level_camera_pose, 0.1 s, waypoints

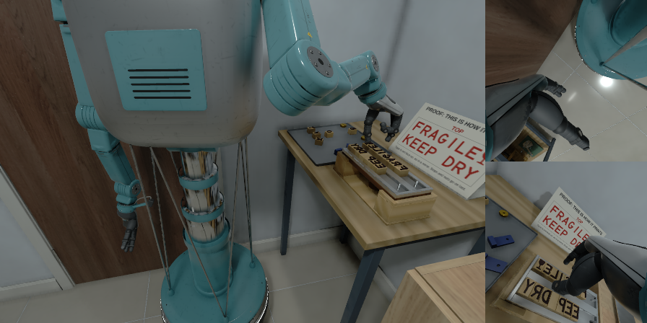R 380 330 650, 0 100 -1, 100 0 8, 26, tips 15 18 124, 15 76 126, 6 43 74. L -435 726 610, -4 57 -82, 25 -79 -56, 96, tips 15 12 123, 21 -106 124, 4 -106 125. Base. Camera 1268, -1 52 85, 100 3 0
R595582412500600499600500508026t500500500i500500500m500500500 L391682403496557418525421444096t500500500i500500500m500500500 B500500500

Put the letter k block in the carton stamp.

R589583433499600500600501497027t500499500 L391682403496558418525421443096
